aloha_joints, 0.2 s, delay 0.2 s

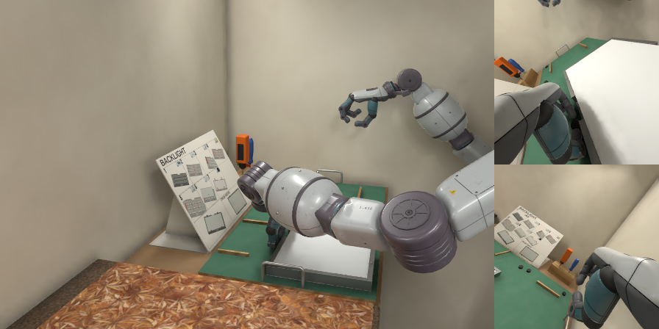R joints 15 36 27 124 47 -78 -2, 586 -482 272, 37 3 -93, 92 8 37, 6, tips 24 39 133, 26 77 136, 9 54 93. L joints 63 24 -58 71 85 -70 -59, 735 27 13, 0 0 -100, 0 100 0, 13, tips 24 -34 133, 26 -82 135, 8 -54 93. Torso joints 554. Base. Camera 444 1195 599, 30 -91 -28, -95 -31 -1
[1.096, 0.428, -1.012, 1.237, 1.485, -1.218, -1.031, 0.11, 0.024, -0.034, 0.133, 0.026, -0.082, 0.135, 0.008, -0.054, 0.093, 0.254, 0.620, 0.472, 2.166, 0.829, -1.360, -0.036, 0.05, 0.024, 0.039, 0.133, 0.026, 0.077, 0.136, 0.009, 0.054, 0.093, 0.554, 0.000, 0.000, 0.000]

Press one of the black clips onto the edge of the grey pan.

[1.097, 0.428, -1.011, 1.237, 1.486, -1.219, -1.031, 0.07, 0.024, -0.035, 0.133, 0.026, -0.078, 0.135, 0.008, -0.054, 0.092, 0.255, 0.621, 0.473, 2.167, 0.829, -1.361, -0.036, 0.05, 0.024, 0.039, 0.133, 0.026, 0.076, 0.135, 0.008, 0.054, 0.093, 0.554, 0.000, 0.000, 0.000]
